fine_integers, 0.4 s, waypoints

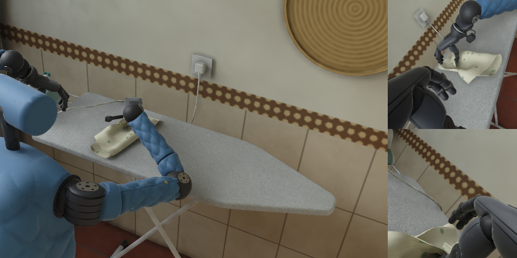R 675 -61 922, 38 21 -90, 78 45 43, 59, tips 17 9 124, 27 85 125, 6 85 125, -16 85 121. L 451 123 1022, 0 0 -100, -81 59 0, 60, tips 17 -9 123, 27 -85 124, 6 -85 124, -16 -85 121. Camera -645 -861 1930, 77 31 -56, 42 -91 7
67508,-6053,92165,14401,24684,5545,5929,1681,899,12389,2700,8455,12464,560,8501,12454,-1599,8502,12148,45068,12262,102171,-14242,27998,23,5973,1681,-865,12337,2701,-8460,12426,560,-8516,12442,-1602,-8522,12077

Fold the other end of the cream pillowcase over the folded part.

67603,-6353,92102,14746,24558,5458,5739,1680,994,12389,2700,8260,12463,560,8308,12454,-1599,8405,12148,45061,12265,102175,-14242,27996,23,5958,1672,-877,12338,2709,-8440,12426,560,-8496,12439,-1610,-8502,12076
